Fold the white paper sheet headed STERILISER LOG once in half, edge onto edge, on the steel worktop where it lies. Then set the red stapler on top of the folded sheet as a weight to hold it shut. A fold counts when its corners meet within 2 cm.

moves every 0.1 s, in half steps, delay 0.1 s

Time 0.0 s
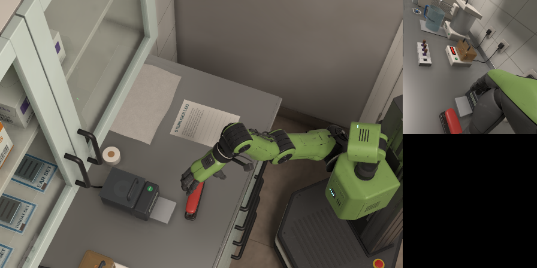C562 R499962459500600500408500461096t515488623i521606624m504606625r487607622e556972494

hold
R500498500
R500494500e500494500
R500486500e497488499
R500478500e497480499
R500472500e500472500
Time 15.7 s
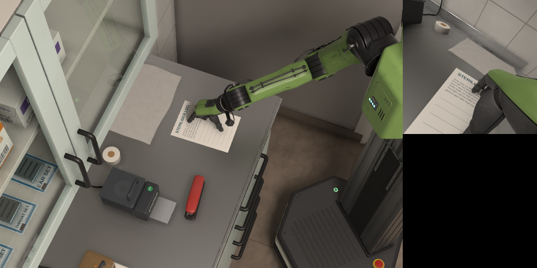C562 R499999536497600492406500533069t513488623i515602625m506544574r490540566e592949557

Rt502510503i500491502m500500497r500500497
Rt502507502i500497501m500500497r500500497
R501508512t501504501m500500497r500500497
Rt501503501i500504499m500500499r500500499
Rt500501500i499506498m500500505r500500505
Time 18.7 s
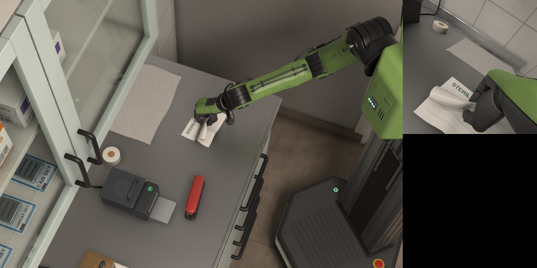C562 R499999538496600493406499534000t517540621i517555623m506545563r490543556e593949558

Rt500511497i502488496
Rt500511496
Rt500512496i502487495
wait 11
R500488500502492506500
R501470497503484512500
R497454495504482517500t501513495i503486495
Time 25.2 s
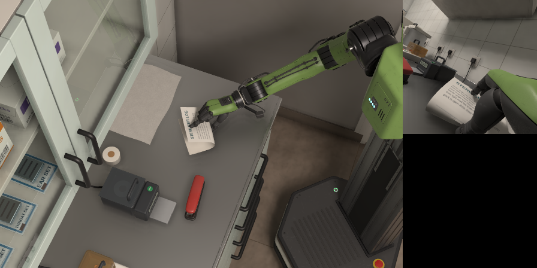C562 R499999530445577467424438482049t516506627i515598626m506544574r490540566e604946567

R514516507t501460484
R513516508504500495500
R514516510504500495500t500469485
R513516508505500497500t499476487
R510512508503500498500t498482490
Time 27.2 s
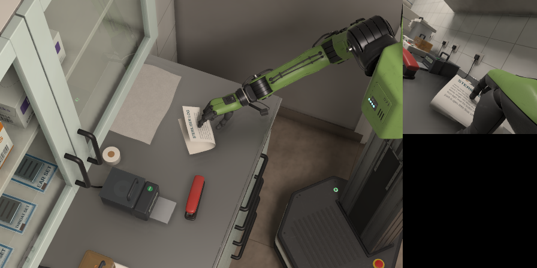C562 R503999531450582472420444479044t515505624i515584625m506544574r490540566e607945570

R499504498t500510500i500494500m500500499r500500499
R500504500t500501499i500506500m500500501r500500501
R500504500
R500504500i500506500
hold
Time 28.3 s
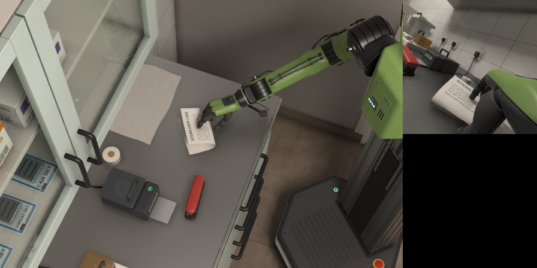C562 R503999531452584475418447480039t515510624i515584625m506544574r490540566e607945569

R499496496513508487500
R498494494511510485500
R499494496511510485500
R498494494513510484500
R497496495512512482500t500504500i500496500
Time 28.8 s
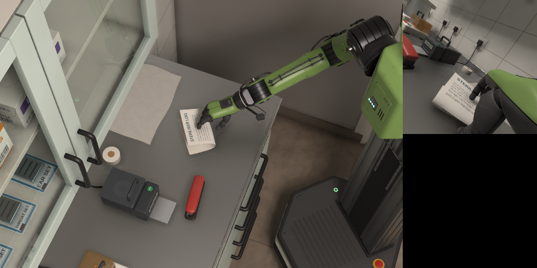C562 R503999530464593489409462482038t515511624i515583625m506544574r490540566e606946568

R495496493510512483500t500511500i500489500
R495498496509510484500t500505500i500495500m500500499r500500499
R495498496508510487500t500501500i500498500m500500501r501500500
R494498495508508487500t500502500i500496500m500500501
R491500494508508487500
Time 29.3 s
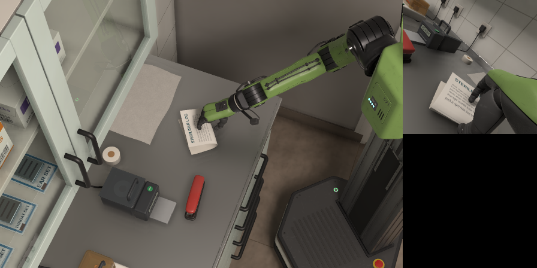C562 R502999530475597499404475488029t515517624i515577625m506544574r490540566e604948564

R491502497510508486500t500504500
R491502497509508484500t500503500i500496500m500500499r499500500
R492502496507508486500t500511499i501489498m500500497r499500498
R491500494505508487500t500502500i500497500m500500499r499500500
R492500496507508486500i499503500m500500501
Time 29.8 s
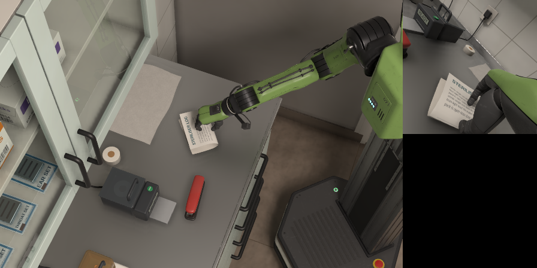C562 R500999529489599508401490495013t516526624i516565625m506543573r490540565e597950557

R492502496507506486500r500500501
R491504497505506487500
R491504497504506488500
R493504497504506488500
R495504496502506489500
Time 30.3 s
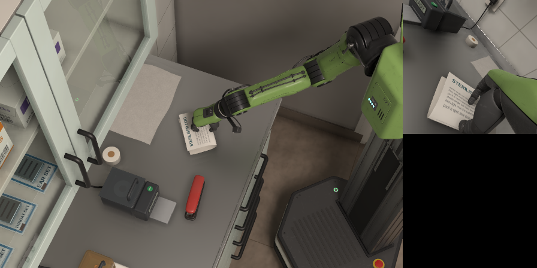C562 R499999528501599512400501500020t515522624i515571625m506543574r490540566e591951552

R495504496502506492500
R494504499502506492500
R494504499503506491500
R494506499502506489500
R493506497502504489500
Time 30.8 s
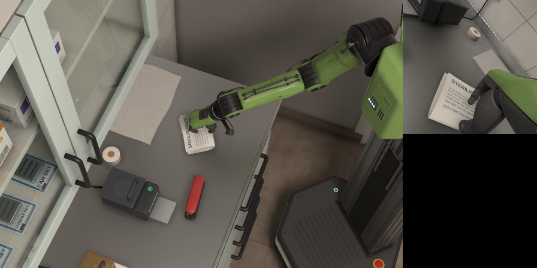C562 R497999528512598513401511506020t515522624i515571625m506543574r490540566e585950547

R493504497502504492500
R494504499502506492500
R494506499500506490500
R494506499500506490500
R494506499500504490500
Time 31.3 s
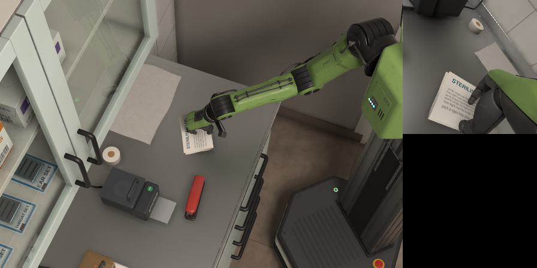C562 R496999527521597514402519510020t515522624i515571625m506543574r490540566e580949543

R494504499502504492500
R496502498
hold
Rt499499500
hold
R500502500i501501500
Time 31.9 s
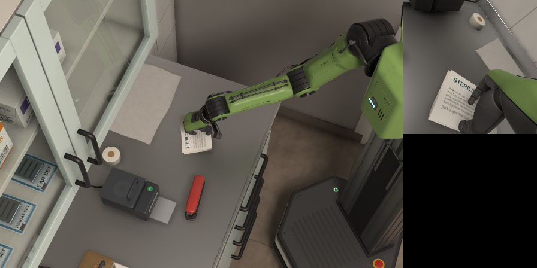C562 R496999527525596514404523513020t515522624i515571625m506543574r490540566e577948541

R500502500499502503500
R502504499497502507500i500502501
R502504499496502508500
R502504499496504508500t501501500
R500506500496504508500
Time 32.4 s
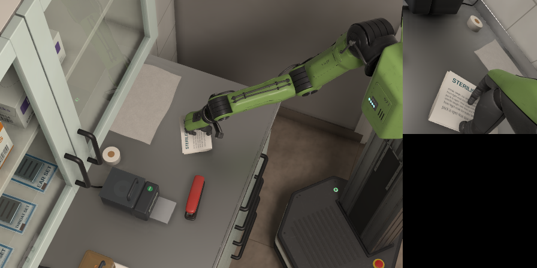C562 R496999527520597510403519514021t514521624i515571626m506543574r490540566e579949543

R500506500496504508500i500503500
R503506501495504506500
R503504501496502505500
R502504499496502505500i500504501
R500504500496502508500
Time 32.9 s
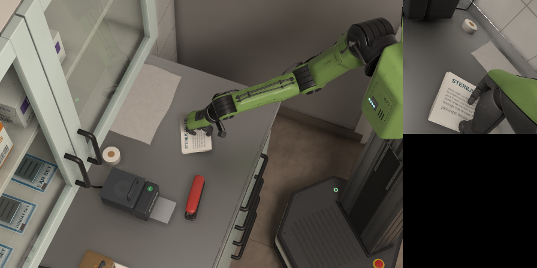C562 R496999527515599507402513516020t515522624i515571625m506543574r490540566e582950544

R500506500496502508500
R503506501495504506500
R503506501495504506500i499504500
R502506499495502506500
R500506500495502506500
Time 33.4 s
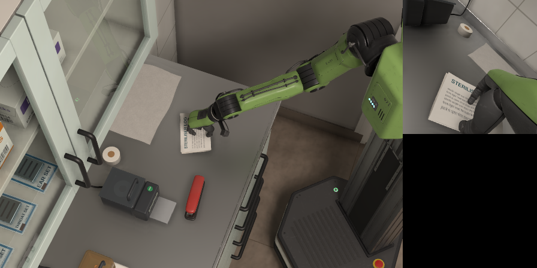C562 R496999526507600501402507518021t515522624i515572625m506543574r490540566e586950547

R501506502495502506500
R501506502495502506500
R503506501495504506500
R501504502495504506500
R501504502496502505500
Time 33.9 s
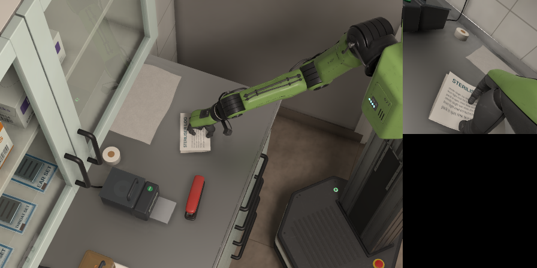C562 R496999526501600497402502520021t515522624i515573625m506543574r490540566e588951549

R500504500497502502500t500499500i500502501
hold
R500504500500500500500
Ri500501500
hold
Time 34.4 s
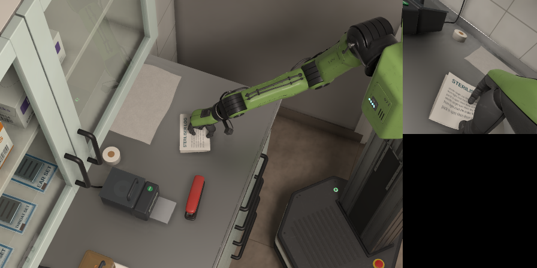C562 R496999526499600495402500521021t515522624i515573626m506543574r490540566e589951550

hold
R500508500
R500510500i499500500
R500512500
R500514500
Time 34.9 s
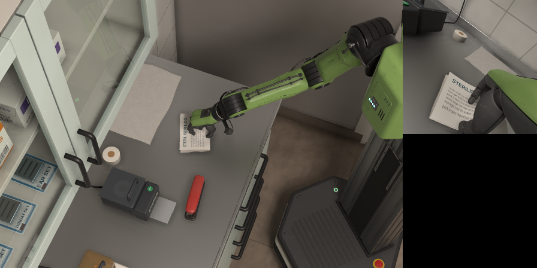C562 R496999526499600495402500521022t515521624i515572625m506543574r490540566e589951550

R501516502t500501500
Rt500501501i501500500
hold
hold
R501518504
Rt502500500
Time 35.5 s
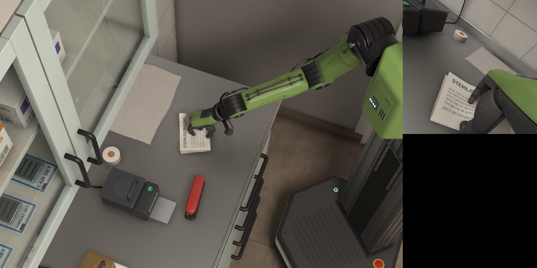C562 R496999526499600495402500521021t513522624i515573625m506543574r490540566e589951549

R500516507t503500500i500499500
Rt504500500i500498500
hold
Rt504500501i500498500
Rt505500501
hold
Rt505500501
R497502499500500500500t506500500
R500496500499498506500
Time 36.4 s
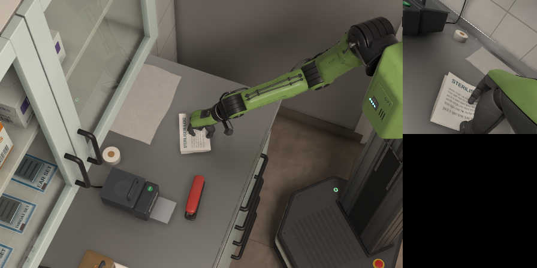C562 R496999526499600495402500520021t514522625i515573626m506543574r490540566e589951549

R505490504496494512500t504500500i500497500
R514478507497492517500t498500500i500499500
R522466507497490517500t497500500i500501500
R532458505501492512500t496500500i500501500
R544456504501494504500
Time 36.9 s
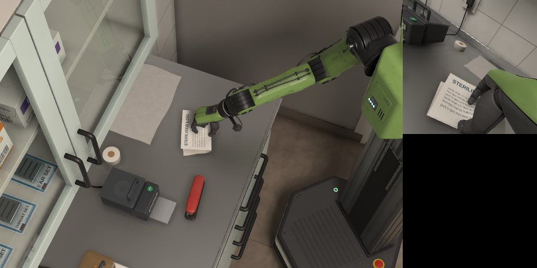C562 R500999527488599493402489514021t516522625i515572626m506543574r490540566e597950557

R556464503503496501500
R564474505502494499500
R567482505502494499500
R564486505501494497500
R560488503502494496500
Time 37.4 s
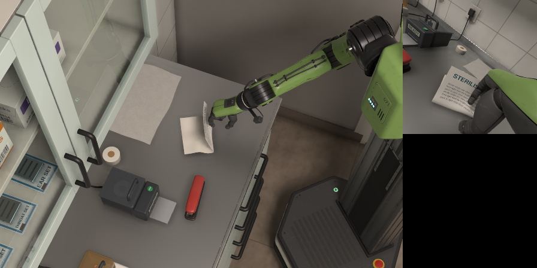C562 R514997528488599494401489509021t515522625i515572626m506543574r490540566e607947566

R560492503502494496500
R557494502502492496500
R554492502501494497500
R546476493499496498500
R534456482499496498500
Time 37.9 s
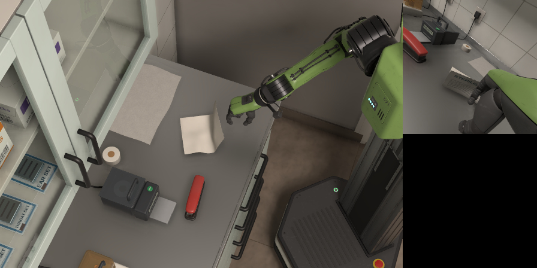C562 R529994529492599494400492503021t515522625i515572626m506543574r490540566e617942574

R517436469498498501500
R506422462496500505500
R501424463495502506500
R501438470495502506500
R502462482
